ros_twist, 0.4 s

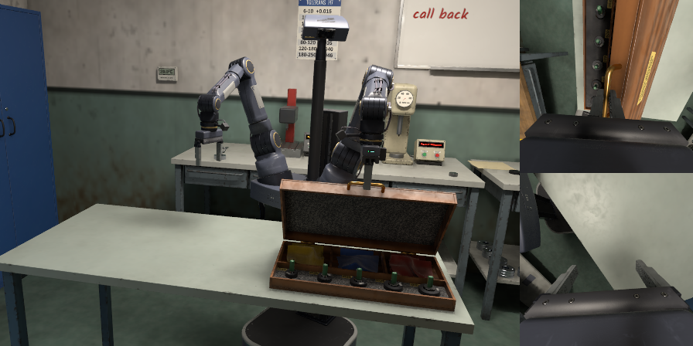R 394 -241 265, 0 0 -100, 100 0 0, 108. L 455 437 305, 6 3 -100, -90 -42 -7, 10. Base. Camera 1637 886 636, -79 -56 -24, -58 81 3

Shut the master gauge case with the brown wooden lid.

right_twist: {linear: {x: 0.000, y: 0.000, z: 0.000}, angular: {x: 0.00, y: 0.00, z: 0.00}}
right_gripper: {position: 0.108}
left_twist: {linear: {x: 0.019, y: 0.011, z: -0.017}, angular: {x: 0.00, y: 0.00, z: 0.00}}
left_gripper: {position: 0.000}
cmd_vel: {linear: {x: 0.000, y: 0.000}, angular: {z: 0.000}}
